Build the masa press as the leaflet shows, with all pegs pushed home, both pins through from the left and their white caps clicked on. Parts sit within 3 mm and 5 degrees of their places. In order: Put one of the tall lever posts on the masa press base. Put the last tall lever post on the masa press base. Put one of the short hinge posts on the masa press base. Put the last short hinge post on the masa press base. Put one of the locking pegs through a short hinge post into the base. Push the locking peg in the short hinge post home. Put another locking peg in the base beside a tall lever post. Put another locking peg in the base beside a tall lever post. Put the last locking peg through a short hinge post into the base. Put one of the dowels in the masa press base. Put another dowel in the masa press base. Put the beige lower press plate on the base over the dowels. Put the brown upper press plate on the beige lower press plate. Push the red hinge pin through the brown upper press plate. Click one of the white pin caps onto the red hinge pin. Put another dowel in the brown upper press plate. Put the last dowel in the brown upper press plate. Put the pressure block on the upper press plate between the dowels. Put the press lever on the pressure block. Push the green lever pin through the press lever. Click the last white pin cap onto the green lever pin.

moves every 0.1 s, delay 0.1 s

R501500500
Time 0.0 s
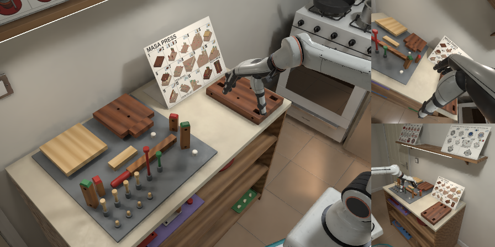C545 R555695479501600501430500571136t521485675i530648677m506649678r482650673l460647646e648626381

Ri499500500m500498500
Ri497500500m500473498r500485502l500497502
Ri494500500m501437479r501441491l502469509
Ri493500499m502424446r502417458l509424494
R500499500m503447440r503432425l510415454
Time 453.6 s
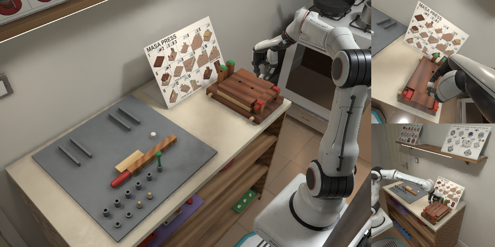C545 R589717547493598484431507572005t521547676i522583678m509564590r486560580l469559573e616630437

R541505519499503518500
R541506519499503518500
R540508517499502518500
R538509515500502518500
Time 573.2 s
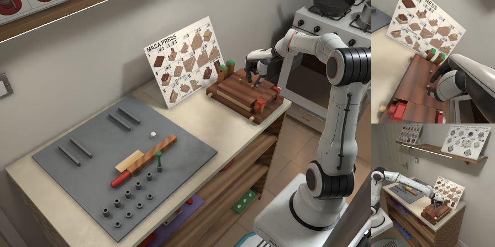C545 R579733556499600498440501580005t521547676i522586678m509563604r486558592l470555584e612631439

hold
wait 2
Rt500504500i500494500
hold
Rt500504500i501494500
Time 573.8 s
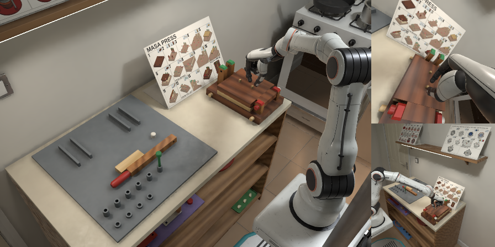C545 R579733556499600498440501580001t521549676i522583679m508562605r486557594l470555584e612631439

Rt500504500i501494500
Rt500504500i501494500
Rt500504500i501495499
R500500498t500504500
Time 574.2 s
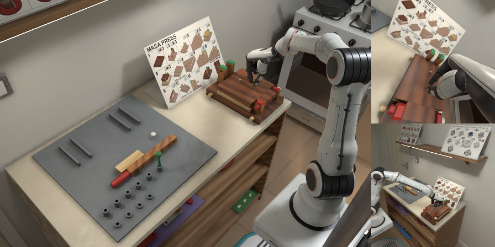C545 R579733556499600498440501580000t521554676i523576679m508562605r486557594l470555584e612631439

R500502497t500504500
R500503497t500501500
R500503499t501506498i501493498m500500499r500500499l501500499
R500503500t501514495i502484495m501500496r500500496l501501497
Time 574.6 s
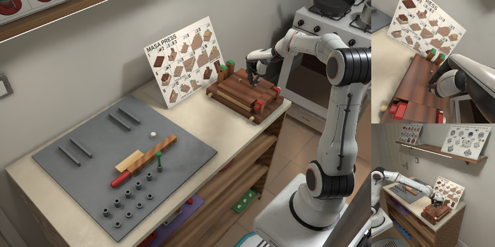C545 R579734555499600498440501580000t522556677i524575678m508562605r486557594l470555584e612631439

R500503499t502523491i504476490m501500495l501501496
R500503499t502524490i504475489m500500495r500500496l501501496
R500503499m500500495r500500496l501501497
R500503499m500500496r500500496l500501497
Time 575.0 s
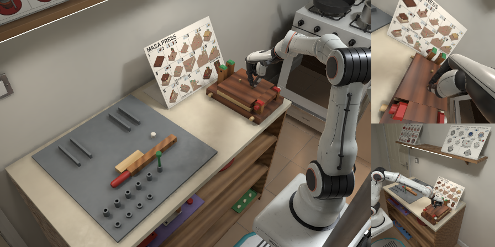C545 R579736555499600498440501580000t522558676i525573678m509562599r486557589l470557580e612631439

Rt502523491m500500496r499501496l500500497
Rm500500496r499501496l500501497
Rm500500496r500501496l500501497
Rm500500496r500501496l500501497
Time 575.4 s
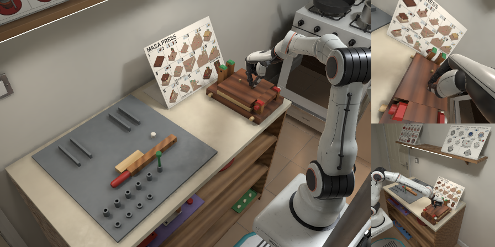C545 R579736555499600498440501580000t522558676i527572678m509562594r486558584l470558576e612631439

Rm500501497r500501497l500501497
Rm500502498r499502498
R500497499t501515495i500482493m500501500r499501500l500501500
R500488499t499482504i497516503m500499506r500500505l501497503
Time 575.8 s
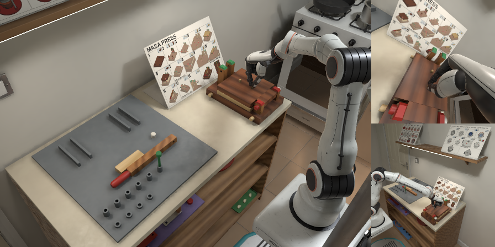C545 R579736555499600498440501580000t522558676i527572678m509563590r486559580l469559572e612631439

R497477497t498444503i496555503m500501510r500498511l501498506
R493465492500498499500t498435500i497566501m500499513r500498510l501498506
R487461487499495498500t500451496l500499505
R482461483499492497500t501477496i499523495m500499505r500500503
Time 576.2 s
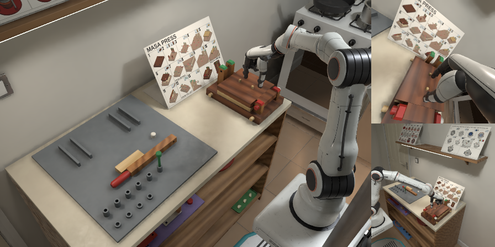C545 R577725553500600498438502578074t520501679i522631681m509562603r486557591l470557579e612629434

R476467479498490496500r500500503l500500502
R470474474498488496500i500507498r500500502l501500502
R465485470498487497500l501500502
R461493466498486497500l501500502
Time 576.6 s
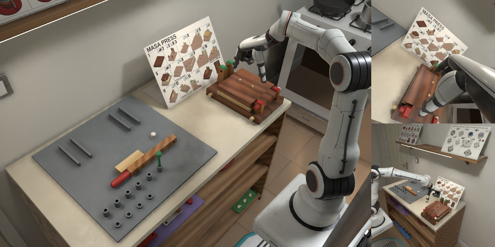C545 R566712544506600497427506568094t521487676i521644678m509562605r486557594l470556582e610627427

R460498465498485497500l500500502
R458499464497484497500
R458499464497484498500
R459498466498485498500
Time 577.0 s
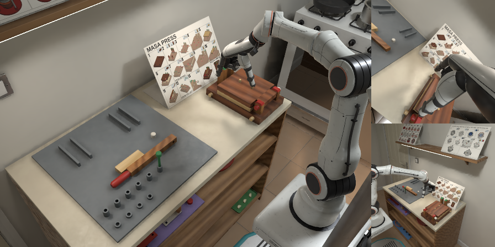C545 R549711529512599497414512550095t521487676i522645677m509562605r486557594l469556584e608627424

R458499465498484498500
R458499465498484498500
R459499465497485498500
R460498465497485498500
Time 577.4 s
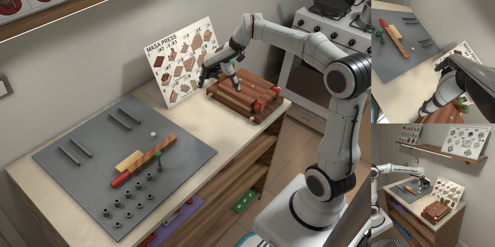C545 R531711514517598499406517528095t521487676i522645677m509562605r486557594l469556584e605627424

R459500465498484499500
R458501466498484500500
R458503469498484501500
R457507472498484502500
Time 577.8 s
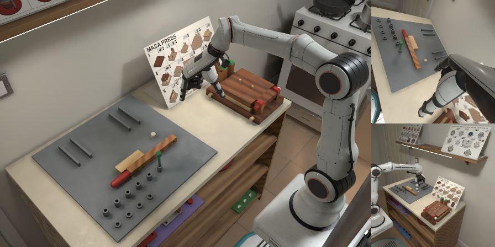C545 R514711500520598501402520505095t521487676i522645677m509562605r486557594l469556584e599629426

R456509473498484504500
R456510473498483505500
R458509474498483505500
R458509475498483505500
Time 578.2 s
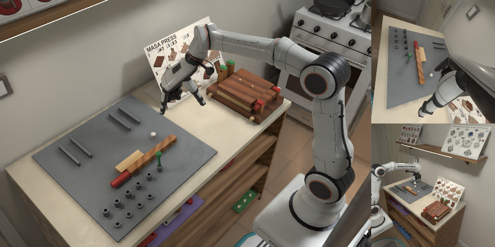C545 R494715488516599504404517480095t521487676i522645677m509562605r486557594l469556584e589632430

R458509476498484505500
R457510476498484505500
R456510473498483505500
R457510473498484505500
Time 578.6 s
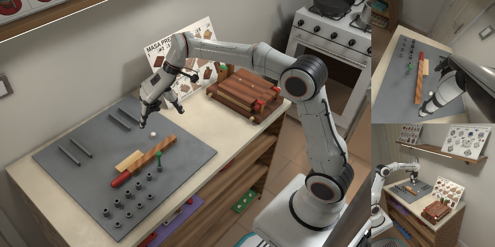C545 R475719477510599505411511455095t521487676i522645677m509562605r486557594l469556584e576639435

R459512474498484505500
R461516476498485505500
R466522479498487505500
R472529482498489504500
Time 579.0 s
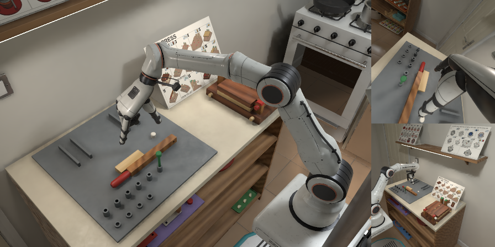C545 R457726466504600504424506435095t521487676i522645677m509562605r486557594l469556584e563649438

R479536486497491504500
R485542489498494503500
R492539493498497503500
R498530497499499502500
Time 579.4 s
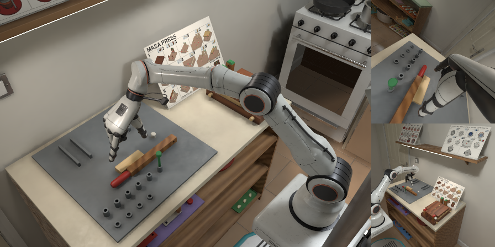C545 R448742460501600502432502426095t521487676i522645677m509562605r486557594l469556584e554657440

R501517501
R502506501500500501500
hold
hold
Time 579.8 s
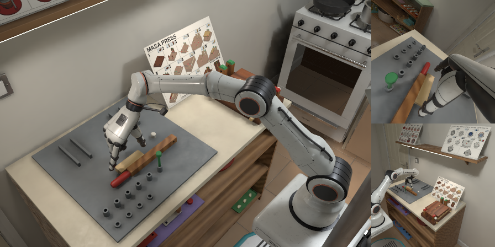C545 R447748459500600501433500426095t521487676i522645677m509562605r486557594l469556584e554658440

hold
R501499500
hold
R502499501
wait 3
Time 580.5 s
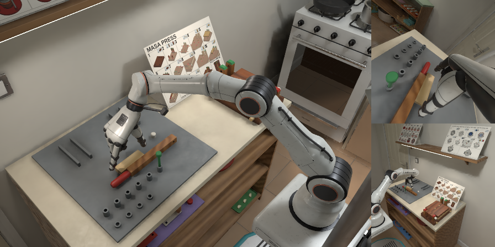C545 R448748460499600501433500426095t521487676i522645677m509562605r486557594l469556584e554658440

R502500500
R502502500
R503505499
R503508499
R503509499
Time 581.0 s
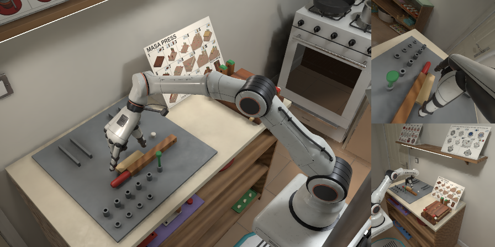C545 R448750460500600501433500426095t521487676i522645677m509562605r486557594l469556584e554658440

R503510500
R502509500
R501509500
R501506500
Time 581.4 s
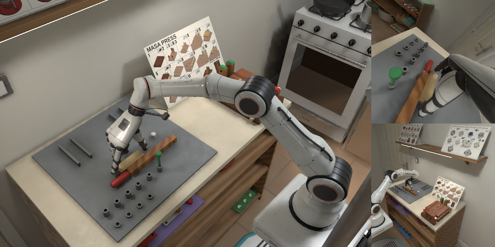C545 R448755460500600501433500426095t521487676i522645677m509562605r486557594l469556584e553659441

R501504500
R501501500
hold
R502499500
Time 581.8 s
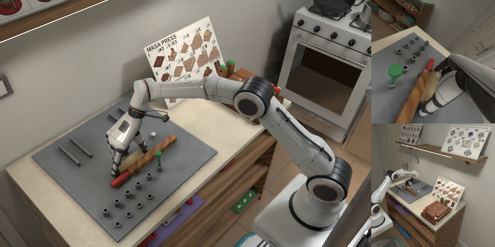C545 R448757460499600501433500426095t521487676i522645677m509562605r486557594l469556584e553660441

hold
Rt500504501i500497501
Rt500507501i500495501
hold
Rt500504500i500496500
